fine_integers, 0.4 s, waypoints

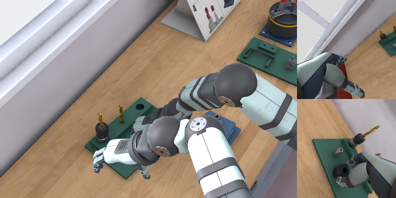R 576 -293 32, 0 0 -100, 100 0 0, 20, tips 13 16 104, 13 60 105, 6 37 54, -8 34 49. L 509 -18 347, 0 0 -100, -100 0 0, 81, tips 13 10 103, 18 -89 104, 3 -89 105, -11 -90 102. Base. Camera 258 470 1229, 23 -59 -77, -94 -35 -1
57613,-29333,3201,22144,22236,55,2006,1277,1572,10449,1313,6026,10545,553,3652,5380,-807,3378,4854,50895,-1811,34678,-22210,22215,43,8060,1259,1028,10332,1776,-8899,10427,335,-8948,10526,-1057,-9014,10209,0,0,0

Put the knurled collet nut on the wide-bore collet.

57391,-29520,4856,22169,22220,-79,554,1371,2839,10235,1374,4862,10348,553,3753,5298,-808,3481,4771,50912,-1803,34671,-22210,22215,20,8060,1259,1028,10332,1776,-8899,10427,335,-8948,10526,-1057,-9014,10208,12,-6,0
